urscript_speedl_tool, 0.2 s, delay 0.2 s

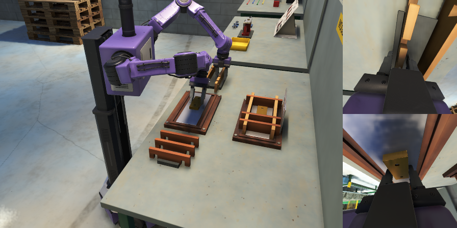R 107 718 1217, -17 87 -47, 94 0 -35, 46. L 277 729 1517, 0 100 0, -94 0 35, 40. Base. Camera 765, -2 55 84, 100 3 0

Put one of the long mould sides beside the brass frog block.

speedl(in_tool([0.000, 0.000, 0.000, 0.00, 0.00, 0.00]), a=5) # right
rq_move(90) # right
speedl(in_tool([0.000, 0.000, 0.000, 0.00, 0.00, 0.00]), a=5) # left
rq_move(255) # left
set_base([0.000, 0.000, 0.00])
